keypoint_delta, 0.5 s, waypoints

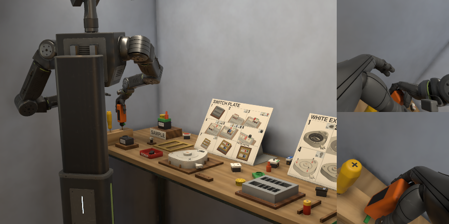R -296 484 2490, 0 100 0, -63 0 78, 66, tips 12 1 105, 18 80 107, 3 79 105, -10 79 102, -23 80 90. L -363 357 2377, 81 25 52, 52 7 -85, 74, tips 12 4 104, 20 -82 106, 5 -82 105, -8 -34 55, -18 -33 50. Base. Camera 669, -1 20 98, 100 3 0

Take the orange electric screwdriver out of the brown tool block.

R501502500495501504500500497t500504500i500507498m500495500r500495500l500496502 L499500501m500500500r500500499l499500499 B500500500
